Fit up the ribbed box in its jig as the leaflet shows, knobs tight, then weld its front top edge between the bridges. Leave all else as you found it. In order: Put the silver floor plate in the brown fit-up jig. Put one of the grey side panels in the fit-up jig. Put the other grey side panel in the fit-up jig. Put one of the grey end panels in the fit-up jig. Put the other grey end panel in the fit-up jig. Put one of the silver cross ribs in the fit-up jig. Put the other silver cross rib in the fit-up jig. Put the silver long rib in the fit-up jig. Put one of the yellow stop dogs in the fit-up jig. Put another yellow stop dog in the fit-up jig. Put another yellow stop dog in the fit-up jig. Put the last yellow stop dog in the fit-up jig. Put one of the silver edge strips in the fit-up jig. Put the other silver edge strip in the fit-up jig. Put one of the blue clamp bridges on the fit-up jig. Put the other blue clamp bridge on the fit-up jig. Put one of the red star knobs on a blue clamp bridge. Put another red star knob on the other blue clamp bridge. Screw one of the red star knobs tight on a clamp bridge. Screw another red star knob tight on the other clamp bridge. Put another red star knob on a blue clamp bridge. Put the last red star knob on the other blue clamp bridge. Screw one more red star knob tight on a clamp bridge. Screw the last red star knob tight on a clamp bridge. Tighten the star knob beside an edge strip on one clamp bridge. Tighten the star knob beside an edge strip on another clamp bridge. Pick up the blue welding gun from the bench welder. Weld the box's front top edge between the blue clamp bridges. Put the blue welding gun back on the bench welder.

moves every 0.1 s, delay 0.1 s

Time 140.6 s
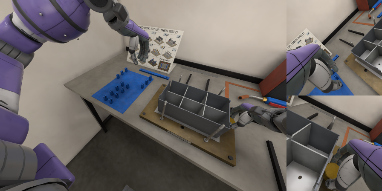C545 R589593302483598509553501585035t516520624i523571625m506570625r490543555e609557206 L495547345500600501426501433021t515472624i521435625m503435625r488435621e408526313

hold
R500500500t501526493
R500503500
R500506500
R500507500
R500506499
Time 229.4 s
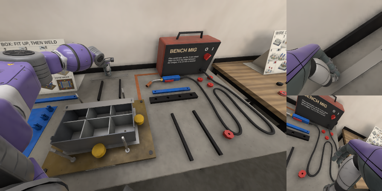C545 R602546280500600499525501597063t515507624i523586626m506586625r490540566e614534194 L435606409503600500516500401000t513455622i521449625m503451624r488449621e413539315

Lt505477488i499516492m501506497r500499500
Lt503492495i500504498m500497500r499492501
L500501500t502514500i501486501m499487501r499482501
Lt501527501i502477501m499479502r500478501
Lm500478502r501485499
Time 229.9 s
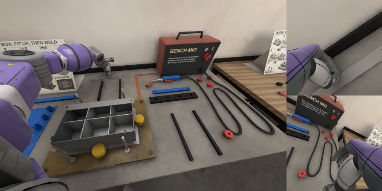C545 R602546280500600499525501597063t515507624i523586626m506586625r490540566e614534194 L435606409503600500516500401001t514459622i521443625m503444624r487437622e413539315

Lt500518502i500487500m501485501r501492499
Lt500510501m502494500
Lt500503501
Lt500499500m501500499
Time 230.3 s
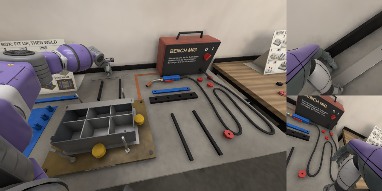C545 R602546280500600499525501597063t515507624i523586626m506586625r490540566e614534194 L435606409503600500516500401042t514483624i522425626m504426626r488425622e413539315

hold
Lt501498500i500501499
hold
L500498500
L500495500t500499500
L500488500
L500474500
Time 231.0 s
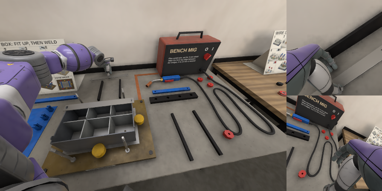C545 R602546280500600499525501597063t515507624i523586626m506586625r490540566e614534194 L435605409503600500516500401040t515481624i521426625m504426625r488425622e413539315

L500467500
L500477500
hold
hold
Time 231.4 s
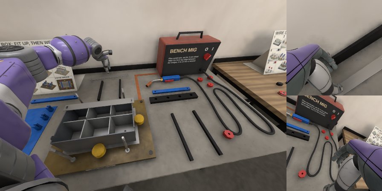C545 R602546280500600499525501597063t515507624i523586626m506586625r490540566e614534194 L435595409503600501516500401039t515481624i521426625m504426625r488425622e411536314

L500500500
hold
L501496498500499500500t500497500i500503500m500503500r500504500
L502487494500497500500t500496500m500504500r500505500
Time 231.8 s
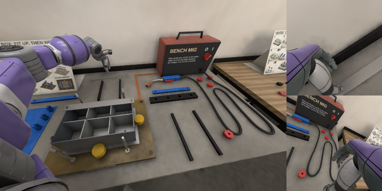C545 R602546280500600499525501597063t515507624i523586626m506586625r490540566e614534194 L435595409503600501516500401039t515481624i521426625m504426625r488425622e411536314

L503483491500495500500t500496500i500504500m500504500
L502498493500495500500t500496500i500503500m500504500r500504500
L501515497t500496500i500503500m500503500
L500515500t500496499i499501500m500501500
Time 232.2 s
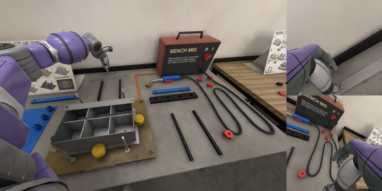C545 R602546280500600499525501597063t515507624i523586626m506586625r490540566e614534194 L436591406503600501521500402031t515476624i521430625m504430625r488431622e409535313

L500505500t500501500i500499500
L500500499500499500500t500497500i500501500m500501500
Lt501488497i500507499m500504499
L500500500500500500500t502477493i499512497m500507498
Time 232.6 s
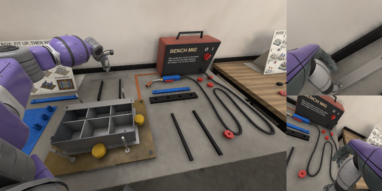C545 R602546280500600499525501597063t515507624i523586626m506586625r490540566e614534194 L436595406503600501522500403028t515474624i521431625m504432625r488432622e409536313

L500502501t500503501i500500501m500500501
L500507501
L500514500
L499519500t499506501
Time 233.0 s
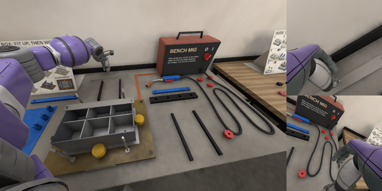C545 R602546280500600499525501597063t515507624i523586626m506586625r490540566e614534194 L436596406503600501522500403018t516468623i521435625m504434625r488432622e409536313

L499521500
L500518501
L500514500
L500509500
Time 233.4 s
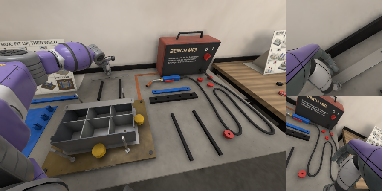C545 R602546280500600499525501597063t515507624i523586626m506586625r490540566e614534194 L436604406503600500522500403025t515474624i521433626m504433626r488432622e411539314

L500506500
hold
L500501500
hold
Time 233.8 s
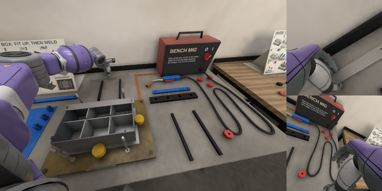C545 R602546280500600499525501597063t515507624i523586626m506586625r490540566e614534194 L436606406503600501522500403025t515474624i521433626m504434625r488432622e411540314

hold
Lt500496500i500505500m500504500r500504500
Lt500494500i500506500m500505500r500505500
Li500507500m500503500
Lt500495500i500501500m500499500r500505500
Lt500495500i500499499r500505500
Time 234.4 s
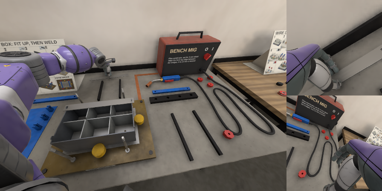C545 R602546280500600499525501597063t515507624i523586626m506586625r490540566e614534194 L436606406503600501522500403018t515470625i521438626m504436626r488437622e411540314

Lt500495500r500505500
Lt500495500r500505500
Lt500494499r500505500
Lt500496499i500501500m500502499r500499500
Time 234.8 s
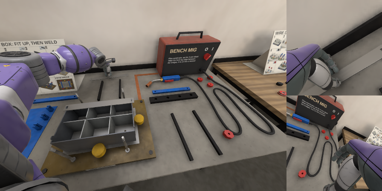C545 R602546280500600499525501597063t515507624i523586626m506586625r490540566e614534194 L436606406503600501522500403016t515466625i521437625m504434626r488442622e411540314

Lt502485495i499507498m500505498
Lt503475489i499513496m500509497
Lt504469485i499516494m500510496
hold
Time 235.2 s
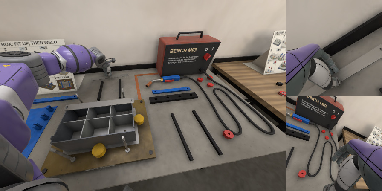C545 R602546280500600499525501597063t515507624i523586626m506586625r490540566e614534194 L436606406503600501522500403014t515465625i521437625m504435625r488442622e411540314

hold
hold
L499501500
hold
hold
L500502500
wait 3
L500499500
L500497500
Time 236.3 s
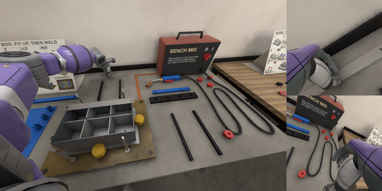C545 R602546280500600499525501597063t515507624i523586626m506586625r490540566e614534194 L436606406503600501522500403014t515464624i521437625m504434625r488442622e411540314

L500489501
L501479499500501500500
L509469491500503500500
L520465482501504500500
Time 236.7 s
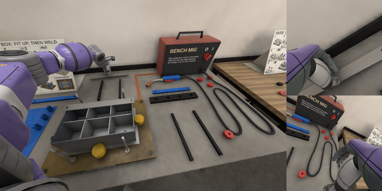C545 R602546280500600499525501597063t515507624i523586626m506586625r490540566e614534193 L436602406503600501522500402014t513464624i521437625m504433626r488442622e410538313

L531468472501505500500
L537476465500505501500
L541481462500505501500
L541482462500505500500
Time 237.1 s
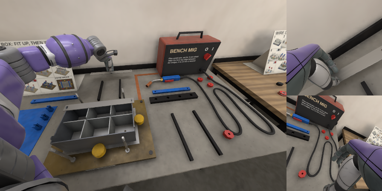C545 R602546280500600499525501597063t515507624i523586626m506586625r490540566e614534194 L447590396502600502516501401014t513464624i521437625m504433626r488442622e404535310

L541481462500505500500
L541481461500505500500e502494502
L540481462500505501500e504493504
L540482463500505501500
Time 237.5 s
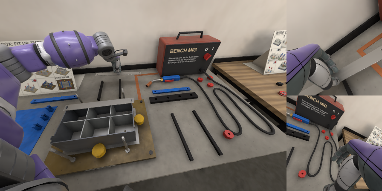C545 R602546280500600499525501597063t515507624i523586626m506586625r490540566e614534194 L463583380502600503509502400014t513464624i521437625m504433626r488442622e403533309

L540482462500505500500
L541481462500505500500
L541481462500504500500
L541482463500504501500e525493517
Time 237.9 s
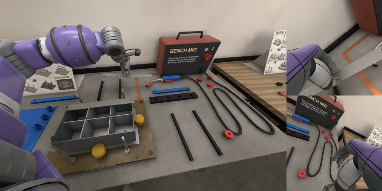C545 R602546280500600499525501597063t515507624i523586626m506586625r490540566e614534194 L479575364501600504502504400014t513464624i521437625m504433626r488442622e407532312

L541482462500505501500e527490517
L541482462500505500500
L541481461500505500500
L539483463500505501500
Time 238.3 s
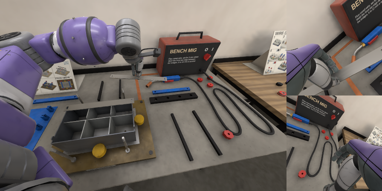C545 R602547280500600499525501597063t515507624i523586626m506586625r490540566e614534193 L496568349501600504496504400014t513464624i521437625m504433626r488442622e419530319

L533484469500504501500
L526488476500503500500e528490509
L515493486
hold
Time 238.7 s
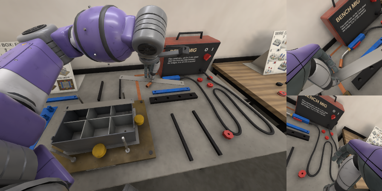C545 R602547280500600499525501597063t515507624i523586626m506586625r490540566e614534193 L510562336500600505490505401014t513464624i521437625m504433626r488442622e433526325

L500499500
hold
B499500501
B493498508
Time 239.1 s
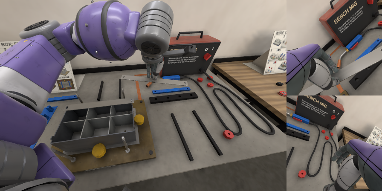C545 R602546280500600499525501597063t515507624i523586626m506586625r490540566e614534194 L511561335501600505490505401014t513464624i521437625m504433626r488442622e435525325

B480495520
B466490535
B453486549
B445483558
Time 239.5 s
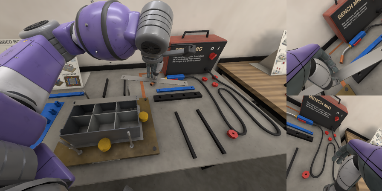C546 R602546280500600499525501597063t515507624i523586626m506586625r490540566e614534193 L511562334500600504490504401014t513464624i521437625m504433626r488442622e435525324

B440481563
B441482562
B444483559
B451485552
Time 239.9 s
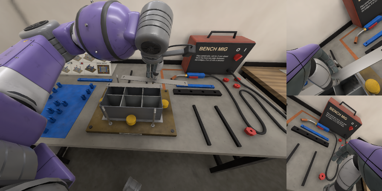C545 R602546280500600499525501597063t515507624i523586626m506586625r490540566e614534194 L511561335501600505490505401014t513464624i521437625m504433626r488442622e435525325

B462489540
B476493526
B490497511
hold
